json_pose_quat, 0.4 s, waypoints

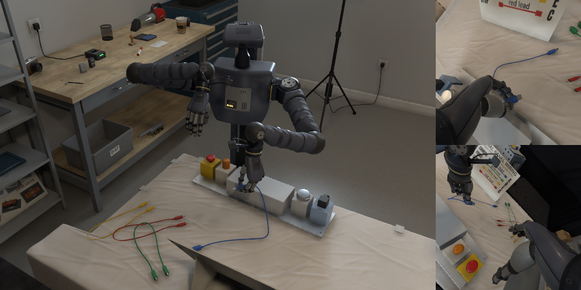R 435 -73 282, 0 0 -100, 100 0 0, 96, tips 15 -12 123, 21 106 124, 4 106 125, -13 107 122, -28 104 102. L 589 127 145, -19 -47 -86, -64 -61 47, 6, tips 15 -45 123, 24 -66 125, 7 -66 125, -10 -43 56, -22 -42 51. Base. Camera 1715 355 1081, -80 -23 -55, -27 96 0
{"right": {"position": [0.435, -0.073, 0.282], "rotation": [0.001, -0.707, -0.707, 0.000], "gripper": 0.096, "thumb": [0.015, -0.012, 0.123], "index": [0.021, 0.106, 0.124], "middle": [0.004, 0.106, 0.125], "ring": [-0.013, 0.107, 0.122], "little": [-0.028, 0.104, 0.102]}, "left": {"position": [0.589, 0.127, 0.145], "rotation": [0.263, 0.896, -0.358, -0.003], "gripper": 0.006, "thumb": [0.015, -0.045, 0.123], "index": [0.024, -0.066, 0.125], "middle": [0.007, -0.066, 0.125], "ring": [-0.010, -0.043, 0.056], "little": [-0.022, -0.042, 0.051]}, "base": [0.000, 0.000, 0.000]}

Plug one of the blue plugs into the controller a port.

{"left": {"position": [0.482, 0.191, 0.160], "rotation": [0.420, 0.880, -0.216, -0.049], "gripper": 0.000, "thumb": [0.019, -0.076, 0.106], "index": [0.022, -0.050, 0.120], "middle": [0.006, -0.049, 0.117], "little": [-0.021, -0.042, 0.051]}}
